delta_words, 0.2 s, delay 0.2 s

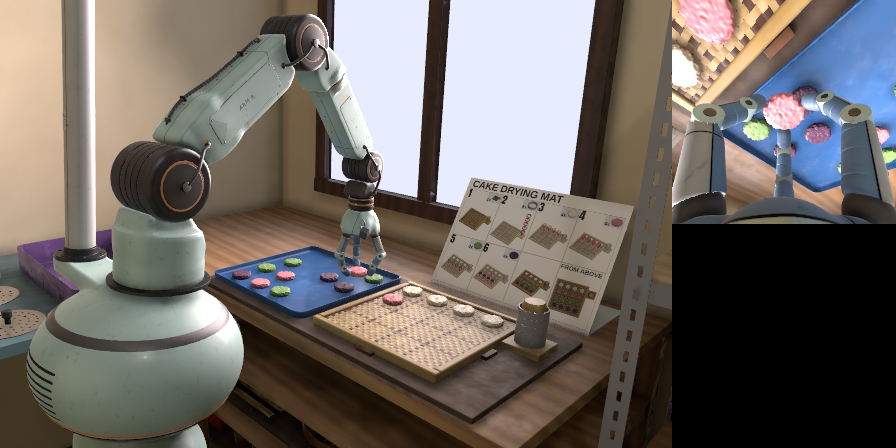R 64 473 1325, -1 100 0, -90 -1 44, 46, tips 0 -31 146, 28 15 146, -26 16 146. Base. Camera 1349, 1 26 96, 100 -2 0

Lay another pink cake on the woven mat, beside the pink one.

R right 70 near 75 tipaway 0 close 15t500508498i489493496m510495496
